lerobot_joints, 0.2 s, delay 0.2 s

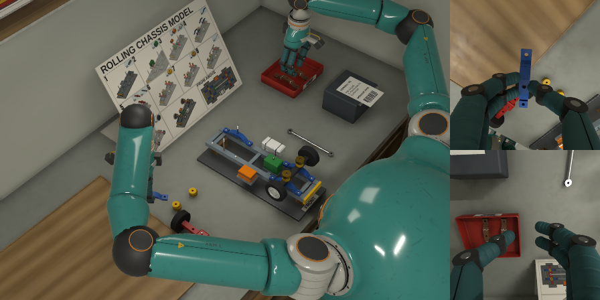R joints 110 79 -70 87 101 -99 -60, 546 -329 142, 0 0 -100, -8 100 0, 27, tips 0 -23 145, 12 21 147, -12 22 147. L joints 114 76 -73 96 -76 98 -3, 519 262 145, -1 2 -100, 64 -77 -2, 8, tips 0 12 145, 12 -13 146, -12 -13 146. Torso joints 404. Base. Camera -257 808 1315, 46 -49 -74, -73 -68 -1
{"right_j1.pos": 110.0, "right_j2.pos": 78.7, "right_j3.pos": -70.1, "right_j4.pos": 86.9, "right_j5.pos": 101.2, "right_j6.pos": -98.7, "right_j7.pos": -59.9, "right_grip.pos": 21, "right_thumb_x.pos": 0.0, "right_thumb_y.pos": -22.6, "right_thumb_z.pos": 145.4, "right_index_x.pos": 11.5, "right_index_y.pos": 21.4, "right_index_z.pos": 146.7, "right_middle_x.pos": -11.5, "right_middle_y.pos": 21.5, "right_middle_z.pos": 146.5, "left_j1.pos": 114.3, "left_j2.pos": 75.6, "left_j3.pos": -72.8, "left_j4.pos": 96.3, "left_j5.pos": -76.2, "left_j6.pos": 97.9, "left_j7.pos": -2.8, "left_grip.pos": 6, "left_thumb_x.pos": 0.0, "left_thumb_y.pos": 11.5, "left_thumb_z.pos": 144.5, "left_index_x.pos": 11.5, "left_index_y.pos": -13.3, "left_index_z.pos": 145.9, "left_middle_x.pos": -11.5, "left_middle_y.pos": -13.4, "left_middle_z.pos": 146.2, "t1.pos": 404.4, "forward.pos": 0.0, "left.pos": 0.0, "turn_left.pos": 0.0}

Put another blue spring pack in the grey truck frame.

{"right_j1.pos": 109.4, "right_j2.pos": 78.5, "right_j3.pos": -70.3, "right_j4.pos": 86.8, "right_j5.pos": 101.2, "right_j6.pos": -98.2, "right_j7.pos": -60.0, "right_grip.pos": 22, "right_thumb_x.pos": 0.0, "right_thumb_y.pos": -22.0, "right_thumb_z.pos": 145.4, "right_index_x.pos": 11.5, "right_index_y.pos": 21.6, "right_index_z.pos": 146.7, "right_middle_x.pos": -11.5, "right_middle_y.pos": 21.6, "right_middle_z.pos": 146.5, "left_j1.pos": 117.0, "left_j2.pos": 61.8, "left_j3.pos": -72.9, "left_j4.pos": 94.1, "left_j5.pos": -76.9, "left_j6.pos": 98.7, "left_j7.pos": -4.2, "left_grip.pos": 0, "left_thumb_x.pos": 0.0, "left_thumb_y.pos": -9.3, "left_thumb_z.pos": 133.8, "left_index_x.pos": 11.5, "left_index_y.pos": 4.3, "left_index_z.pos": 137.4, "left_middle_x.pos": -11.5, "left_middle_y.pos": 3.5, "left_middle_z.pos": 138.6, "t1.pos": 407.2, "forward.pos": -0.1, "left.pos": 0.1, "turn_left.pos": 0.0}
